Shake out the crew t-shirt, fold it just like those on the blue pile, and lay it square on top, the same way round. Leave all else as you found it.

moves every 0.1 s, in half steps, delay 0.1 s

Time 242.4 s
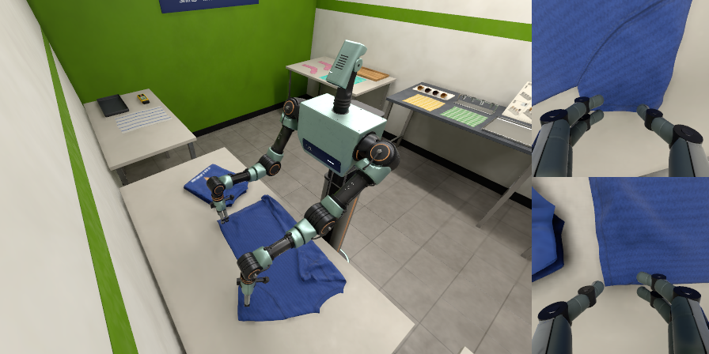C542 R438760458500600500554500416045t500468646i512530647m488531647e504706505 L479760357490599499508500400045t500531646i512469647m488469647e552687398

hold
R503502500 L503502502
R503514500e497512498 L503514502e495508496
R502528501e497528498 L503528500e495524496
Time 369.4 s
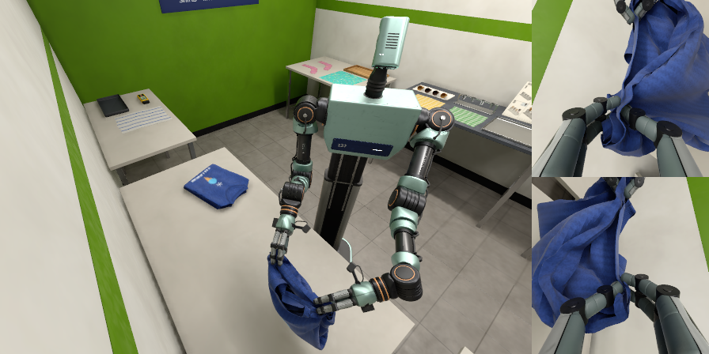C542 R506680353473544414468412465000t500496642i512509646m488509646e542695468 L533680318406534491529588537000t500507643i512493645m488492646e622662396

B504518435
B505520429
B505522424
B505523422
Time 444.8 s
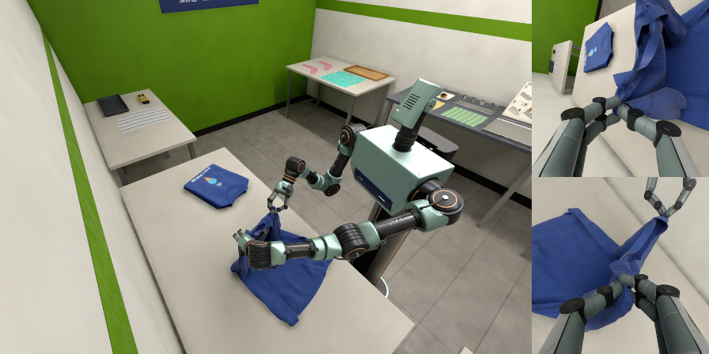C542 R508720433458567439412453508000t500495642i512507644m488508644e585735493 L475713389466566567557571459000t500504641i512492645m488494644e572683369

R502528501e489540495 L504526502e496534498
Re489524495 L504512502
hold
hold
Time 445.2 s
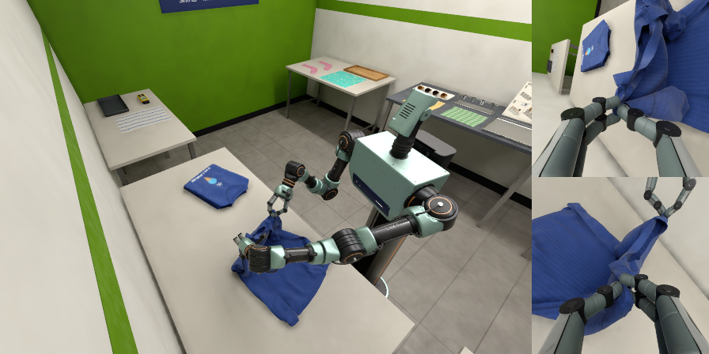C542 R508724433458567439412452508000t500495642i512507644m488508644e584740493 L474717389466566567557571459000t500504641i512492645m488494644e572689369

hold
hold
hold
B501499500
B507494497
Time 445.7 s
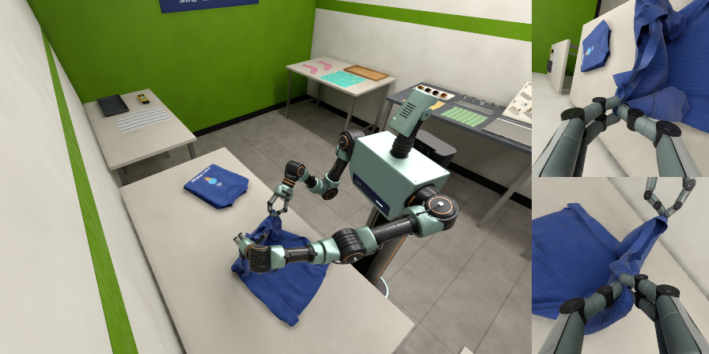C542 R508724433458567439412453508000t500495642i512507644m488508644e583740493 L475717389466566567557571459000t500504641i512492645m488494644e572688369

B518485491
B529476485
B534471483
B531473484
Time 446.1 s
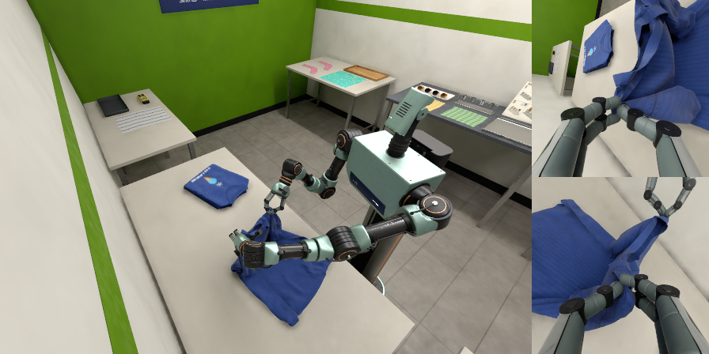C542 R501723438456567441413452510000t500495642i512507644m488508644e577740496 L467716395467566567556571458000t500504641i512492645m488494644e562688373

B522481489
hold
hold
hold
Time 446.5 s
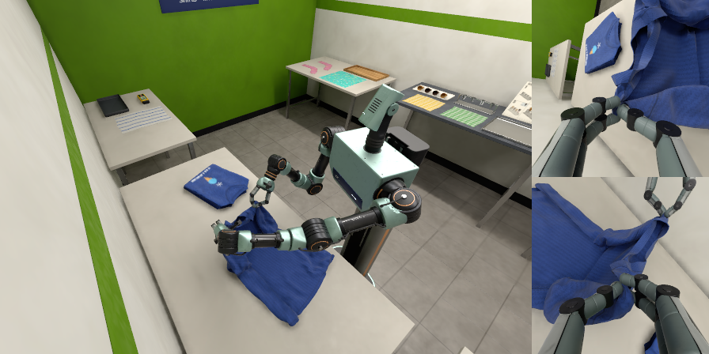C542 R487724448455568441413453513000t500495642i512507644m488508644e568740502 L451717406470567568556570455000t500504641i512492645m488494644e549689380

hold
hold
hold
R499500502
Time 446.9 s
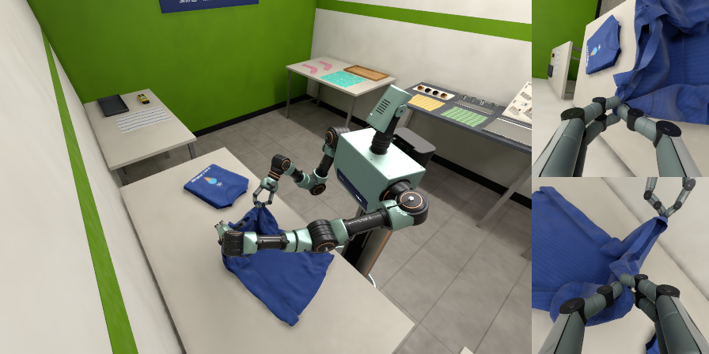C542 R489723446455567442413452513000t500495642i512507644m488508644e568740502 L454717404469566568555571456000t500504641i512492645m488494644e549688379

hold
hold
hold
hold
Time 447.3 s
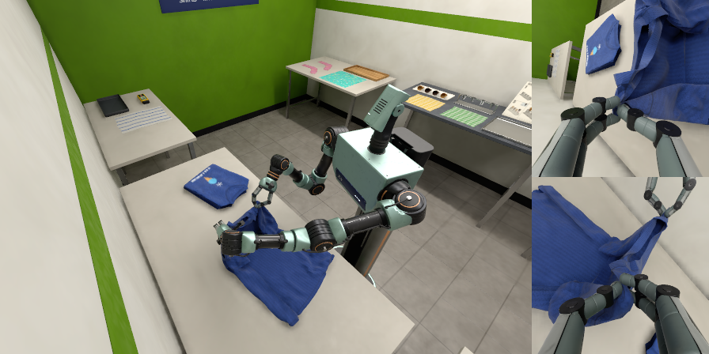C542 R489723447455567442413452513000t500495642i512507644m488508644e567740502 L453717405469566568555571456000t500504641i512492645m488494644e549688379

hold
R502502501 L504502501
R504514499e498516499 L504514499e498512499
R504532499e496534499 L504530499e498530499
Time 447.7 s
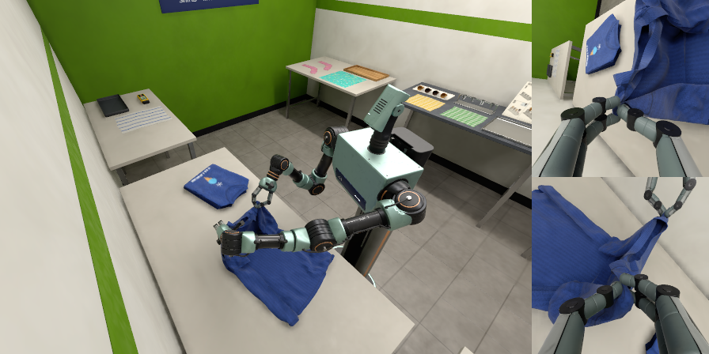C542 R489724447455567442413453513000t500495642i512507644m488508644e568741502 L453717405469566568555571456000t500504641i512492645m488494644e549689380

R502546501e498546499 L504546499e499542497
R500554500e506546502 L502554501e499542497
R500552500e506546502 L502552501e499542497
R502544501e500544500 L504544499e499540497
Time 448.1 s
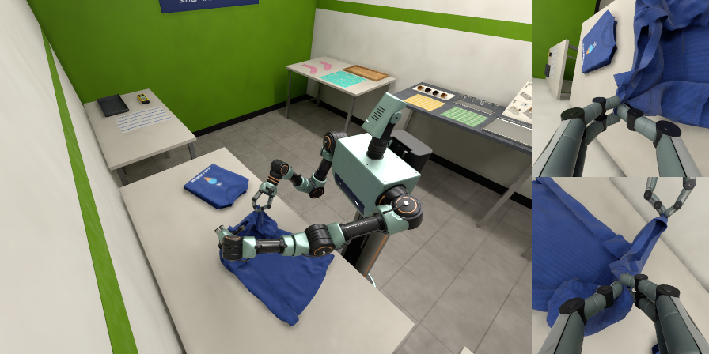C542 R489735447455568442413453513000t500495642i512507644m488508644e569751502 L453728405470566568555571456000t500504641i512492645m488494644e549699379

R504540501e496542499 L504538499e498540499
R504542499e499544497 L504542499e498540499
R503542499e497544497 L502540501e498538499
R502542501e496544499 L504542501e498538499
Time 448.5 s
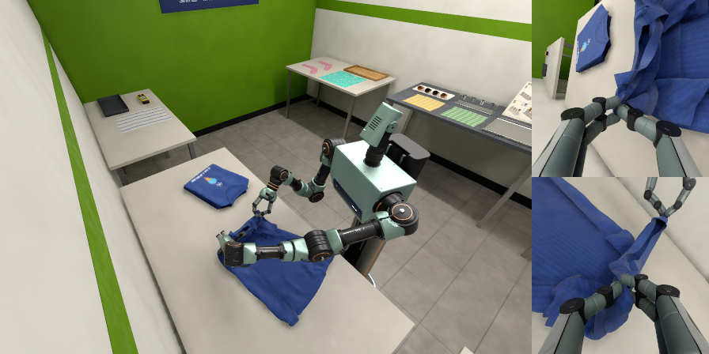C542 R489743447455567442413453513000t500495642i512507644m488508644e569758502 L453736405469566568555571456000t500504641i512492645m488494644e549706379

R502540501e496544499 L504540501e498540499
R502532501e491544497 L504534499e498540499
R502516501e487530495 L504516499e496524499
hold
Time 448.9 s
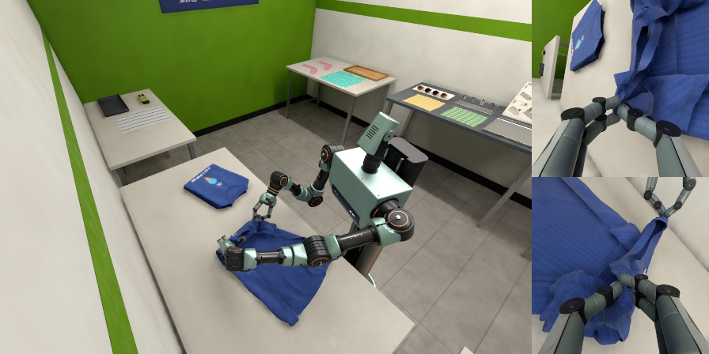C542 R489751447455567442413452513000t500495642i512507644m488508644e567768502 L453745405469566568555571456000t500504641i512492645m488494644e549716379

hold
L504498501
hold
hold
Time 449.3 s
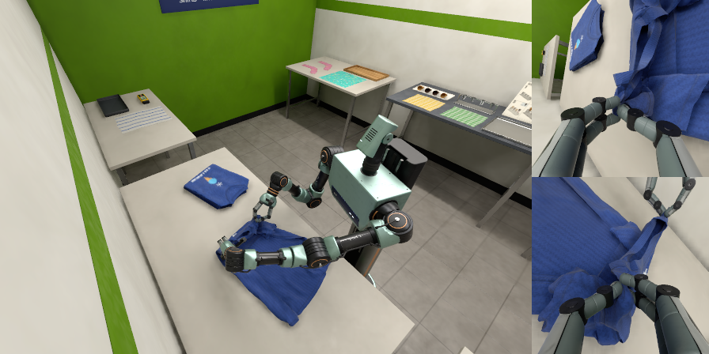C542 R489751447455567442413452513000t500495642i512507644m488508644e567768502 L453745405469566568555571456000t500504641i512492645m488494644e549716379

hold
B504497498
R503498499 B515488493
B527478487
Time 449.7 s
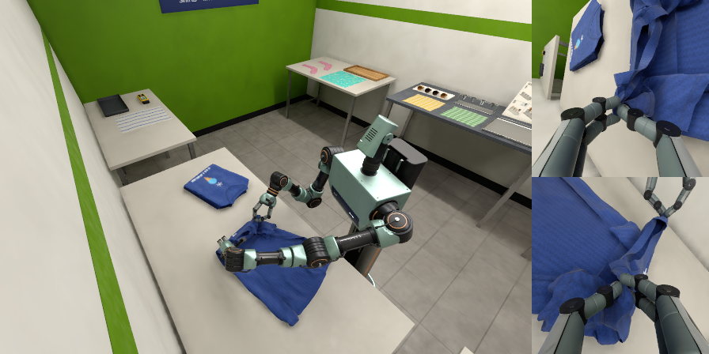C542 R487751448454567442413452513000t500495642i512507644m488508644e565768503 L451744406470566569554571456000t500504641i512492645m488494644e546716381

B534472483
B533473483
B523481488
hold
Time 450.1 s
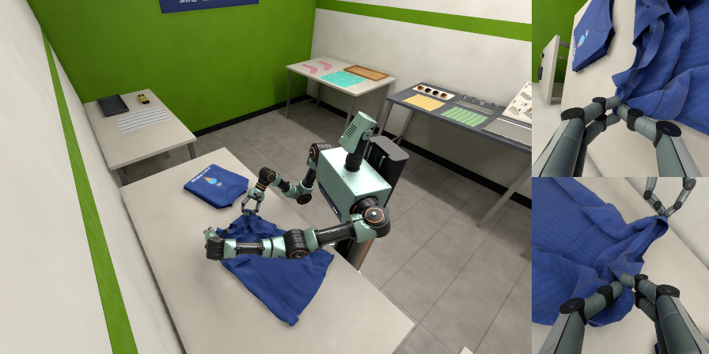C542 R470753460452568444413453517000t500495642i512507644m488508644e554768509 L433746420473567570554570453000t500504641i512492645m488494644e531716388

hold
hold
hold
hold
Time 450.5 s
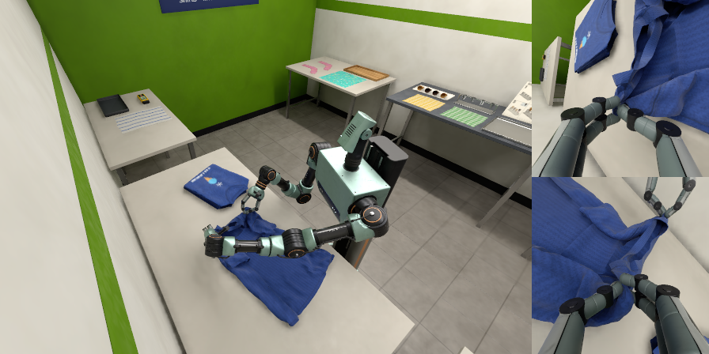C542 R472751460451567444414452517000t500495642i512507644m488508644e553768511 L434744420473566570553571453000t500504641i512492645m488494644e528716390

hold
hold
hold
hold
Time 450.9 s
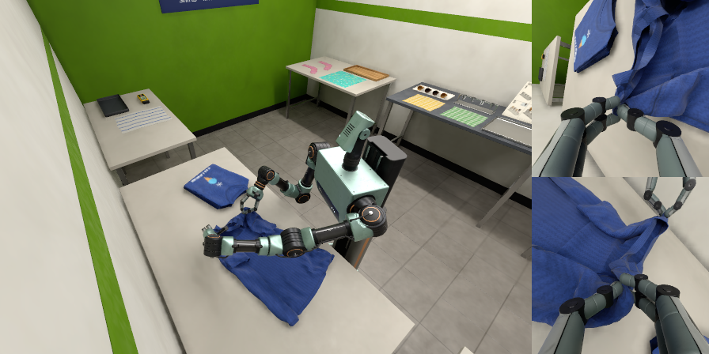C542 R471752460452567444414453517000t500495642i512507644m488508644e552768511 L433745420473566570553571453000t500504641i512492645m488494644e527716390

hold
hold
hold
hold
hold
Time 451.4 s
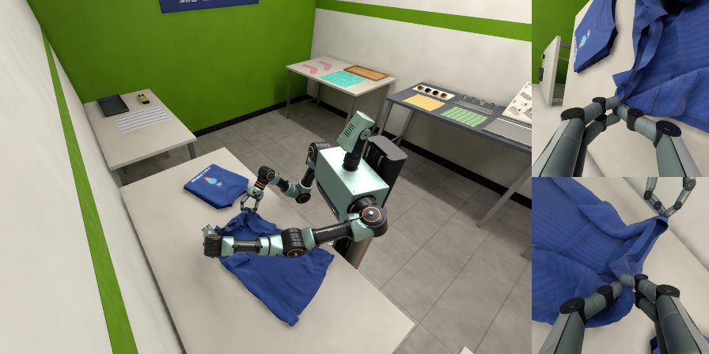C542 R471752460452568444414453517000t500495642i512507644m488508644e552768511 L433745420473566570553571453000t500504641i512492645m488494644e527716390

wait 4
R502506501e498508499 L504506499e498504499
R502522501e498524499 L504522499e498520499
R502538501e498538499 L504538501e498534499
R502540501e496544499 L502540501e498538499
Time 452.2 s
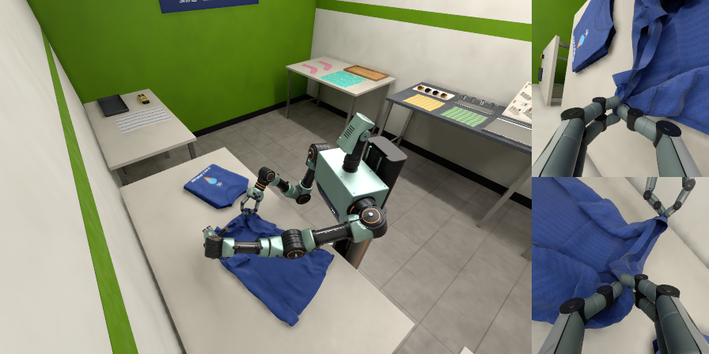C542 R471756460452568444414453517000t500495642i512507644m488508644e552772511 L433749420473566570553571453000t500504641i512492645m488494644e527721390

R502530501e496536499 L502530501e498530499
R502512499
hold
hold
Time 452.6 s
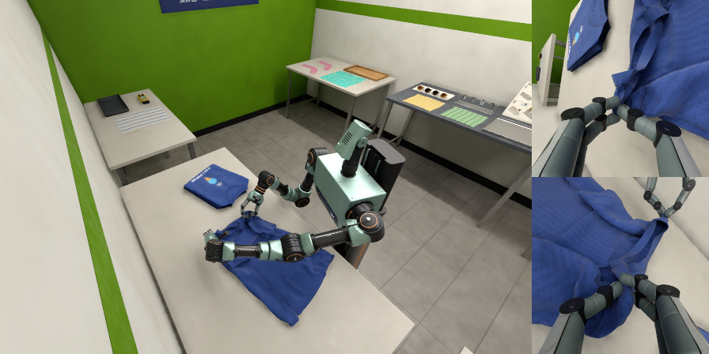C542 R471760460452567444414453517000t500495642i512507644m488508644e552777511 L433753420473566570553571453000t500504641i512492645m488494644e527725390

R502500501
hold
hold
hold
B504492498
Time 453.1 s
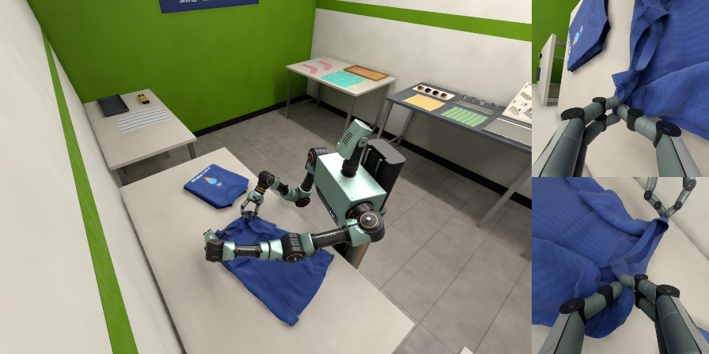C542 R471760460452568444414453517000t500495642i512507644m488508644e552777511 L433753420473566570553571453000t500504641i512492645m488494644e527725390

B510479495
B515468492
B515467491
B511476494
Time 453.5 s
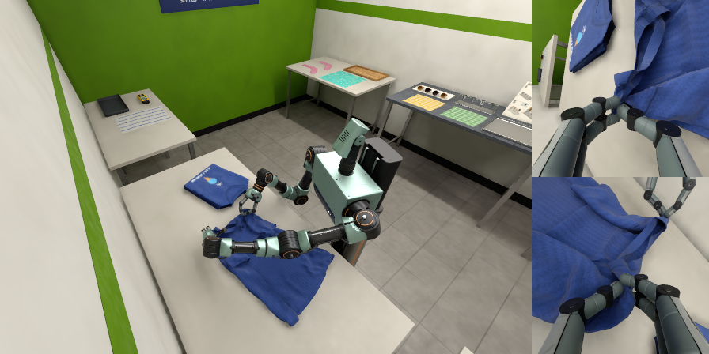C542 R464760469451568445414453519000t500495642i512507644m488508644e546777521 L426753430474566570552571452000t500504641i512492645m488494644e518724400

L507496496
hold
hold
hold
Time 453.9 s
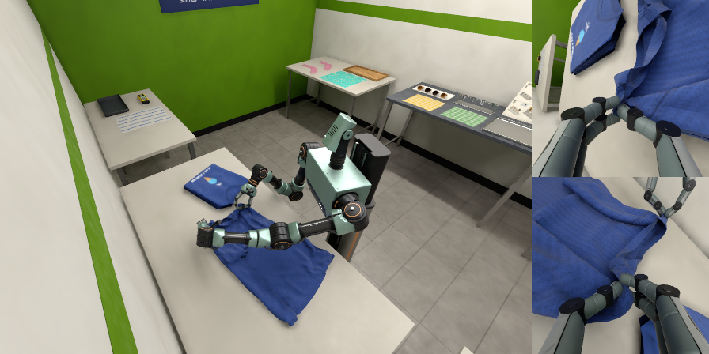C542 R461760475451567445414453519000t500495642i512507644m488508644e544777523 L422754436475567570552571452000t500504641i512492645m488494644e516725403

hold
hold
hold
hold
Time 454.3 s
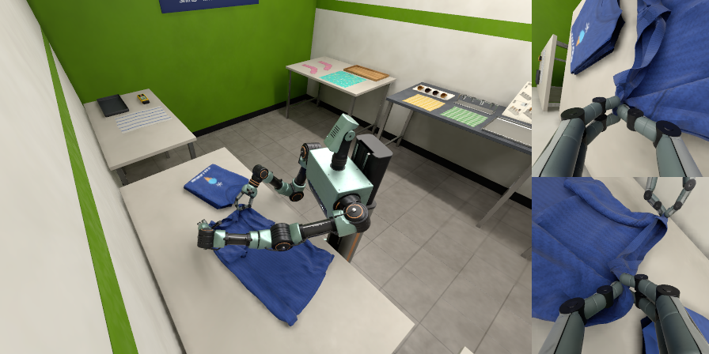C542 R461760474451568445414453519000t500495642i512507644m488508644e544777523 L423754435475566570552571452000t500504641i512492645m488494644e516725403

hold
hold
hold
hold
